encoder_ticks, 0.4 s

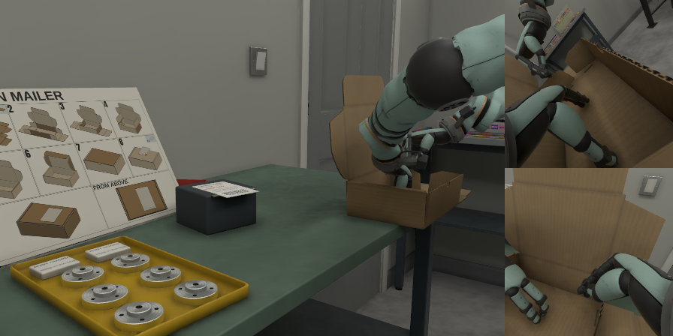R joints 62 54 -82 102 21 -31 127, 522 -78 88, 9 63 -77, 99 0 12, 0, tips 12 46 100, 17 34 102, 3 39 104. L joints 64 37 -78 77 112 -45 -33, 486 40 13, 1 -4 -100, -14 99 -4, 81, tips 13 11 102, 18 -88 105, 3 -90 105. Torso joints 319. Base. Camera 68 985 276, 65 -74 -18, -75 -66 0
2756,2661,1110,3204,2287,1695,3493,0,12,46,100,17,34,102,3,39,104,2773,2467,1161,2922,3322,1541,1675,81,13,11,102,18,-88,105,3,-90,105,319,0,0,2048

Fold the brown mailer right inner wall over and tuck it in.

2759,2660,1107,3199,2290,1702,3490,0,17,65,88,15,22,94,4,31,99,2768,2453,1156,2899,3323,1536,1669,72,12,5,103,18,-89,104,2,-82,108,318,0,0,2048
